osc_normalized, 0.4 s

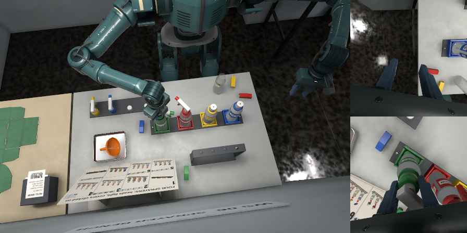R 425 -209 187, -1 0 -100, -71 70 0, 35. L 434 374 254, 14 -4 -99, -26 -97 0, 40. Base. Camera 749 -167 1021, -34 3 -94, 13 99 -1

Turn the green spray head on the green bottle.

[0.000, 0.000, 0.000, 0.000, 0.000, 0.000, 1.00, 0.000, 0.000, 0.000, 0.000, 0.000, 0.000, 0.27, 0.000, 0.000, 0.000]
